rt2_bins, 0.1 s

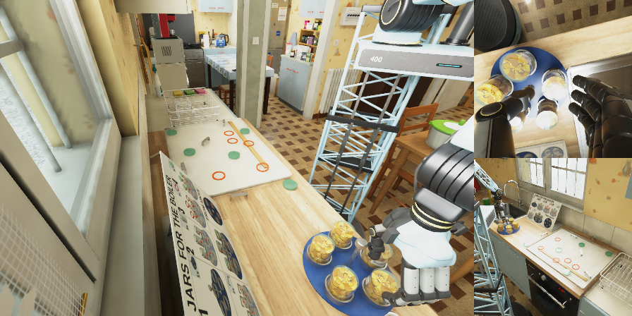R 738 61 108, 2 2 -100, 86 51 3, 69, tips 0 -47 176, 30 45 178, 0 45 178, -30 44 178. Camera 1113 -154 589, -75 -34 -57, -43 90 2

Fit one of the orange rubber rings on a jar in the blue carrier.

0 121 120 136 128 128 128 138 128 128 128 128 128 128 128 128 128 128 128 128
